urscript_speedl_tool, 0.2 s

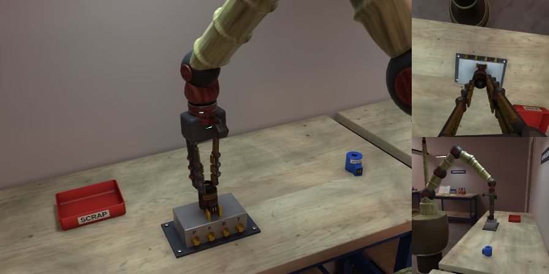R -29 572 880, -1 100 1, -86 0 -51, 30. Camera 720, -2 46 89, 100 5 0

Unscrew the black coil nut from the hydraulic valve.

speedl(in_tool([0.000, 0.000, 0.000, 0.02, 0.02, -2.01]), a=5)
rq_move(217)
